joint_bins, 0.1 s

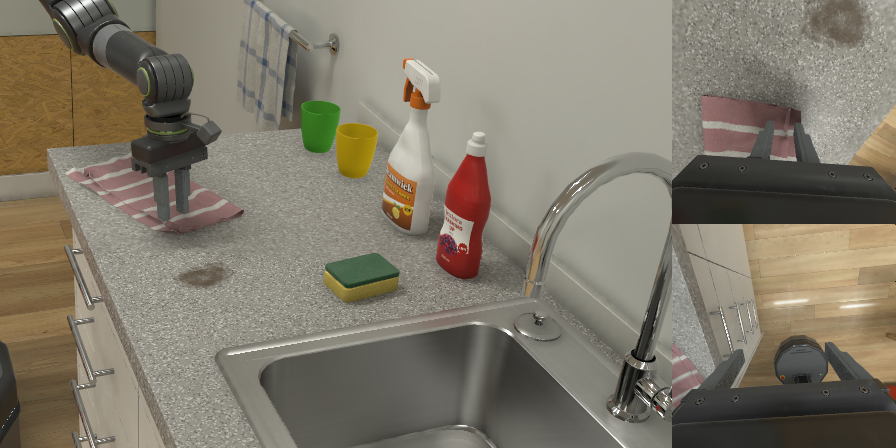R joints 69 -22 34 0 -99 34, 613 114 1051, 0 0 -100, 0 -100 0, 110. L joints 44 29 45 22 -88 14, 651 447 946, 8 5 -100, 40 -92 -1, 26. Torso joints 855. Camera 1968 67 1643, -79 40 -46, 41 91 9

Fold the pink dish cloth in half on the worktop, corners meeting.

128 128 128 128 128 128 255 120 131 151 134 115 134 33 128
